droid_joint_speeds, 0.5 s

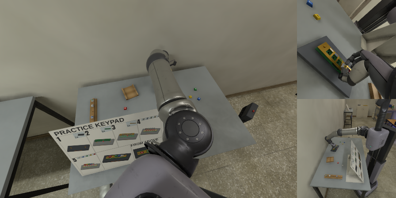R joints 87 35 -35 45 -143 89 -14, 331 -490 25, 0 0 -100, -66 75 0, 6, tips 15 25 91, 16 49 91, 5 37 54, -8 35 49. Torso joints 839. Base. Head -50 60. Camera 94 -52 676, 33 -39 -86, -76 -65 0

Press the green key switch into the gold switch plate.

[0.20, -0.06, -0.10, 0.21, -0.04, -0.02, -0.04, 0.75, -0.001, -0.015, 0.000, -0.003, 0.024, 0.001, 0.000, -0.001, 0.010, 0.000, -0.001, 0.008, 0.001, 0.000, 0.000, 0.000, 0.00, 0.00]
